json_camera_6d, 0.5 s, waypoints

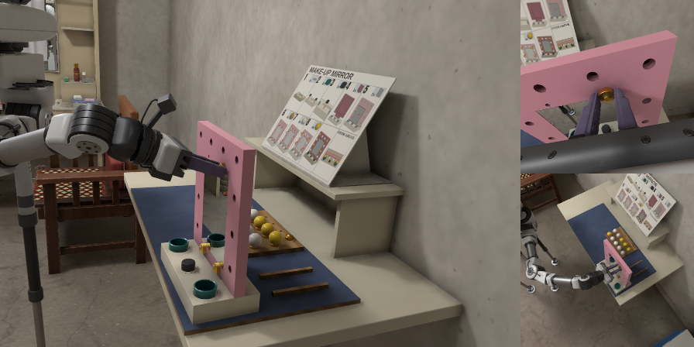R -81 -9 809, 83 28 49, 41 29 -86, 21. Base. Camera 501, 7 -96 -28
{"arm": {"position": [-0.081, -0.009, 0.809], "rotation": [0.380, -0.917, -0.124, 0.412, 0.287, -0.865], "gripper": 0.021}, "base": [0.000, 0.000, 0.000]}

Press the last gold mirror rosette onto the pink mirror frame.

{"arm": {"position": [-0.093, -0.007, 0.806], "rotation": [0.375, -0.923, -0.086, 0.423, 0.253, -0.870], "gripper": 0.036}, "base": [0.000, 0.000, 0.000]}
